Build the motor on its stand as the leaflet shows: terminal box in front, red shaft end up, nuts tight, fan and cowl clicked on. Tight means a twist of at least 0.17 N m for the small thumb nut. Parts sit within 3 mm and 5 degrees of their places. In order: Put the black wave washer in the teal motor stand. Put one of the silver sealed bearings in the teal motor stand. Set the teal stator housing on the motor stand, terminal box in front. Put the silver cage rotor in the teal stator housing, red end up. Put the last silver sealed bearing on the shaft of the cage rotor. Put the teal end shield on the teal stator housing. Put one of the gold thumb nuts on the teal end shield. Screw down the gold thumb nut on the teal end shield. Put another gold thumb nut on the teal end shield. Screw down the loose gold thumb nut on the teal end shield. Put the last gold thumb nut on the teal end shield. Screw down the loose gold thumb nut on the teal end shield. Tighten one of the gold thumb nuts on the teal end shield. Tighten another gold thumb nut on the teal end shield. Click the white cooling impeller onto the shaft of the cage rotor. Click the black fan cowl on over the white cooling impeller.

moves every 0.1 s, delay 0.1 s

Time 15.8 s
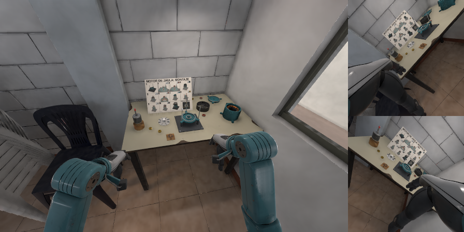C539 R544608320500600500495500600096t515488623i521606624m504606625e563615253 L450617304500600499505499400096t515512623i521394624m504394625e429617231

hold
B503499501
B509495504
B518491509
B528487513
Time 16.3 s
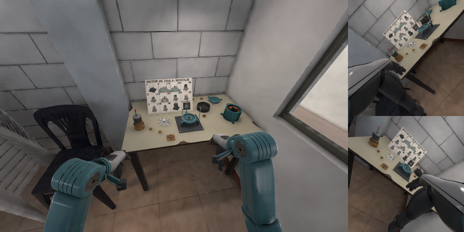C539 R541609324501600500496500600096t515488623i521606624m504606625e560616257 L448617309500600500505500400096t515512623i521394624m504394625e425617236

B536483516
B543479519
B549476522
B554474525
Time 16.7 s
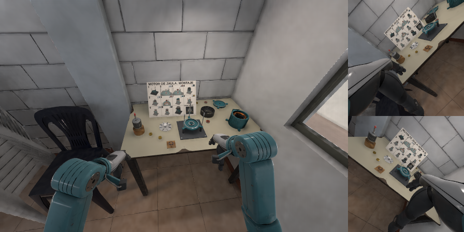C539 R545606321500600500495500600096t515488623i521606624m504606625e563612251 L451614305500600500505500400096t515512623i521394624m504394625e428614231

B558473527
B559472527
B559472527
B559473527
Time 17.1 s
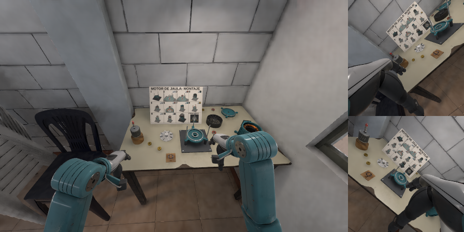C540 R543609322500600500496500600096t515488623i521606624m504606625e560616251 L449617307500600499504499400096t515512623i521394624m504394625e426617231

B557474526
B552475524
B547477521
B541481518
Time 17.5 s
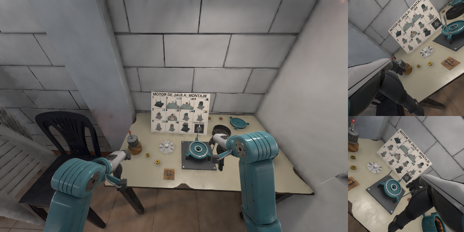C539 R545608321500600500495500600096t515488623i521606624m504606625e562615251 L451617305500600499505499400096t515512623i521394624m504394625e428617230

B533484515
B525488512
B516492508
B507496504
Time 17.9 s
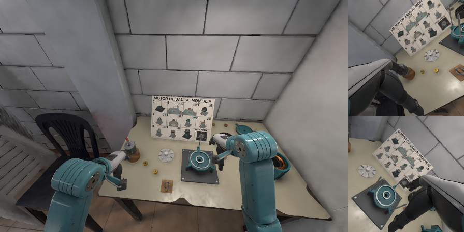C539 R545608321500600500496500600096t515488623i521606624m504606625e562614253 L451616306500600499504499400096t515512623i521394624m504394625e428616233

hold
hold
hold
hold
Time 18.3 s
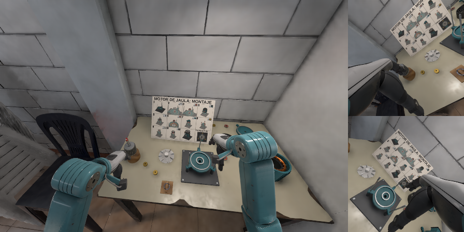C539 R545608320500600500496500600096t515488623i521606624m504606625e562614253 L451616306500600499504499400096t515512623i521394624m504394625e428616234

hold
Ri499500500m500496500
Ri497500500m500476497
Ri496500500m501450480
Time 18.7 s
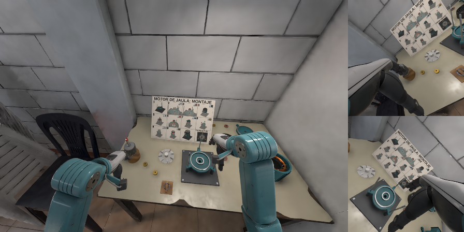C539 R545608320500600500496500600096t515488623i521606624m504603625e562614253 L451616306500600499504499400096t515512623i521394624m504394625e428616234

Ri495500500m502446456
Rm502466457
Rm501488474
hold
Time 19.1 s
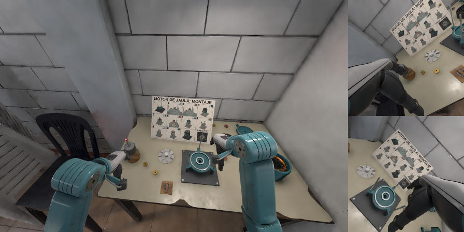C539 R545608320500600500496500600072t515488623i515605624m506545582e562614253 L451616306500600499504499400096t515512623i521394624m504394625e428616234

Rm500499495
hold
hold
hold
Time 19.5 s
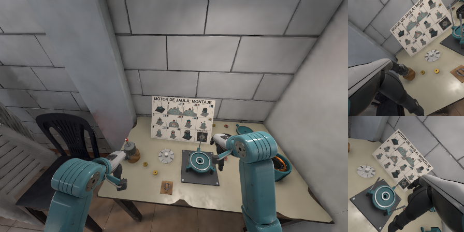C539 R545608320500600500496500600072t515488623i515605624m506544575e562614253 L451616306500600499504499400096t515512623i521394624m504394625e428616234

R499500500500499500500i500498501
R494500499500495500500t500506502i500489502e507499502
R488500498500491500500t500511501i500483501e515498504
R482500497500486500500t500511501e522496506
R478501496500483500500t500511500i500490500e525495509
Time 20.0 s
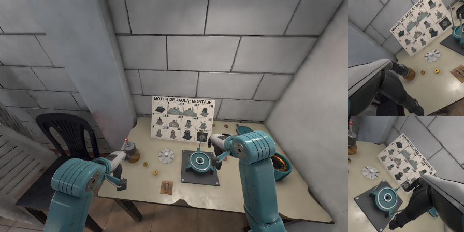C539 R541608320501600500487500599056t515496625i515591626m506544575e565614254 L451616306500600499504499400096t515512623i521394624m504394625e428616234

R476501495500481500500t500511500i500489500e525493511
R476501495500481501500t500512500i500488500e522492512
R476501494499481501500t500511500i500495500e513494510
R476502494499481501500t500510500i500496500
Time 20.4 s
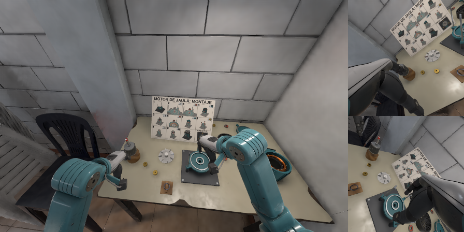C539 R531608318501600500461500592036t515509625i515578625m506544575e575611258 L451616306500600499504499400096t515512623i521394624m504394625e428616234

R476502495500480501500i500491499m500500499
R477503496500481501500t500499500i500498500
R479506496500481501500t500502500
R480508496500481500500
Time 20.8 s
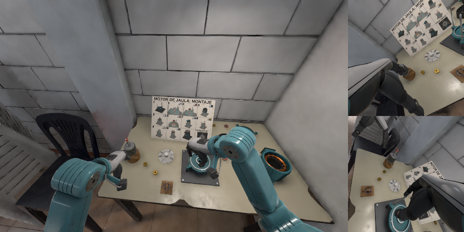C539 R521609315501600500437500577028t515515625i515573625m506544574e576610261 L451616306500600499504499400096t515512623i521394624m504394625e428616234

R479511495500482500500m500500501
R477515495500483501500
R475522494500483501500
R474529494500482500500
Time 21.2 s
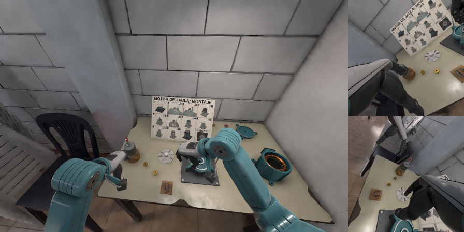C539 R512615313500600500419500558027t515518625i515575625m506544575e575609263 L451616306500600499504499400096t515512623i521394624m504394625e428616234

R475535495500481500500
R476538495500481501500
R477539495500482501500
R478538495500482500500
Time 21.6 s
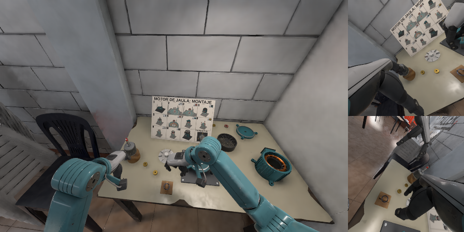C539 R501630311500600500406500534027t515518625i515576625m506544575e573610261 L451616306500600499504499400096t515512623i521394624m504394625e428616234

R480533496500485500500e498496508
R484527497500488501500e499496509
R490519498501491501500
R493511498500494501500
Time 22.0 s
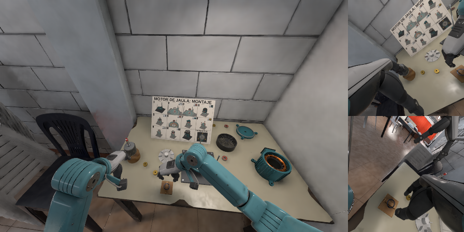C539 R494643309500600500401500513027t515518625i515576625m506544575e571609264 L451616306500600499504499400096t515512623i521394624m504394625e428616234

R496505500
R499502500500500500500
hold
hold
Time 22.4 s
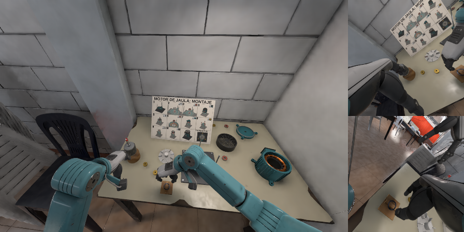C539 R492645309500600500400500510027t515518625i515576625m506544575e570609265 L451616306500600499504499400096t515512623i521394624m504394625e428616234

hold
R500505500
R501511500
R501519499
